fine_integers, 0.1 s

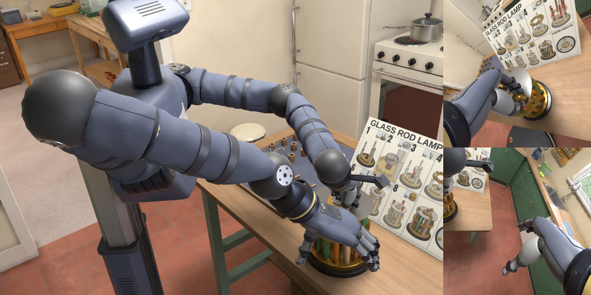R 413 -372 340, 0 0 -100, 100 0 0, 96, tips 15 -12 123, 21 106 124, 4 106 125, -13 107 122, -28 104 102. L 513 -82 205, 0 0 -100, -49 -87 0, 17, tips 15 -27 125, 24 -59 126, 6 -60 126, -10 -40 66, -21 -39 60. Base. Camera 287 -917 892, -8 87 -49, 99 3 -11
41338,-37219,34004,-22200,-22213,-6,9600,1495,-1195,12309,2112,10565,12424,394,10619,12530,-1255,10669,12162,-2816,10436,10223,51269,-8244,20516,-30360,7917,-13,1701,1510,-2748,12506,2411,-5940,12617,640,-5957,12617,-980,-4016,6591,-2150,-3880,5950,0,0,0

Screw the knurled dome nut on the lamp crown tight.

41346,-37221,34002,-22202,-22215,-4,9600,1493,-1192,12310,2113,10562,12425,394,10616,12531,-1256,10666,12164,-2816,10434,10224,51228,-8272,20488,-30364,7931,-7,0,1710,-4848,11906,2211,-5140,12317,540,-5257,12217,-980,-4016,6291,-2050,-3880,5750,0,1,-1
